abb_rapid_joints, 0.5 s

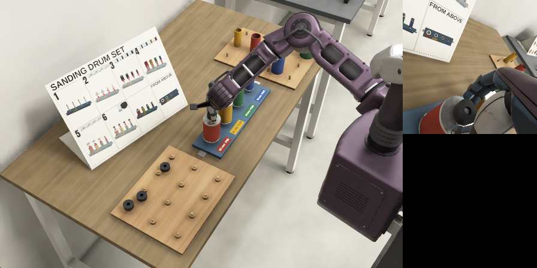R joints 109 10 -134 91 75 -69 127, 559 -70 120, 0 0 -100, 75 -66 0, 38, tips 13 14 104, 20 64 105, 5 64 105, -8 34 54, -18 33 50. Torso joints 731. Base. Camera -70 662 1107, 45 -49 -74, -74 -67 0
MoveAbsJ [108.7,10.2,-133.7,91.5,74.7,-69.4,126.8], vmax, fine, tool0;
g_MoveTo 37.6;
Set_thumb [12.6,14.2,104.2];
Set_index [20.0,64.4,105.0];
Set_middle [4.7,64.4,105.2];
Set_ring [-7.9,34.2,53.7];
Set_little [-17.6,33.0,49.6];
Set_torso [731.1];
Set_base [0.0,0.0,0.0];

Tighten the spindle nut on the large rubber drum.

MoveAbsJ [104.1,31.2,-125.6,100.0,57.8,-39.8,71.0], vmax, fine, tool0;
g_MoveTo 37.7;
Set_thumb [12.6,13.8,104.3];
Set_index [20.1,64.6,105.1];
Set_middle [4.7,64.5,105.2];
Set_ring [-8.9,34.3,55.4];
Set_little [-17.5,32.8,49.2];
Set_base [0.2,0.0,0.0];
